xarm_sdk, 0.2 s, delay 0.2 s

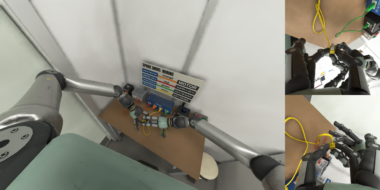R 420 96 151, -16 90 -41, -36 33 87, 9, tips 0 -15 144, 23 87 140, 0 12 146, -23 88 140. L 426 118 155, -4 -63 -78, 63 -62 47, 8, tips 0 14 144, 23 -77 145, 0 -12 146, -23 -78 145. Base. Camera 128 28 814, 61 23 -76, 35 -94 0
right.set_servo_cartesian([419.7, 95.7, 151.1, 114.9, 15.5, -162.6])
right.set_gripper_position(62)
right.move_thumb(0.0, -14.8, 144.2)
right.move_index(23.0, 87.1, 140.4)
right.move_middle(0.0, 12.1, 145.6)
right.move_ring(-23.0, 88.0, 140.2)
left.set_servo_cartesian([426.3, 117.7, 155.2, 149.1, 24.9, 31.4])
left.set_gripper_position(55)
left.move_thumb(0.0, 13.6, 144.2)
left.move_index(23.0, -77.0, 145.5)
left.move_middle(0.0, -12.3, 145.9)
left.move_ring(-23.0, -77.9, 145.3)
base.move(0.0, 0.0, 0.0)

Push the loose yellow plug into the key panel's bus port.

right.set_servo_cartesian([419.2, 95.6, 154.3, 114.8, 15.6, -162.6])
right.set_gripper_position(0)
right.move_thumb(0.0, 10.9, 130.3)
right.move_index(23.0, 79.9, 144.5)
right.move_middle(0.0, -24.4, 122.2)
right.move_ring(-23.0, 80.7, 143.9)
left.set_servo_cartesian([425.6, 117.6, 156.8, 149.2, 24.8, 31.4])
left.set_gripper_position(46)
left.move_thumb(0.0, 14.5, 144.2)
left.move_index(23.0, -76.6, 145.9)
left.move_middle(0.0, -13.0, 145.8)
left.move_ring(-23.0, -77.8, 145.4)
base.move(-0.1, 0.0, 0.0)
